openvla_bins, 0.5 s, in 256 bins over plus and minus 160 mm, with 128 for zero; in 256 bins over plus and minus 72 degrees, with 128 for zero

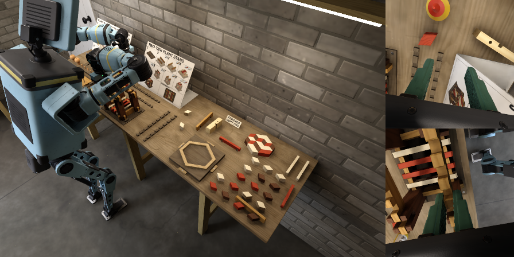R -508 -233 1417, 0 68 73, -66 56 -51, 12. L -437 -430 1641, 0 67 74, 66 -56 50, 46. Base. Camera 1076, 0 -67 -74

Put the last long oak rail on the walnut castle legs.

128 135 134 128 128 128 0 128 128 128 128 128 128 106 128 128 128
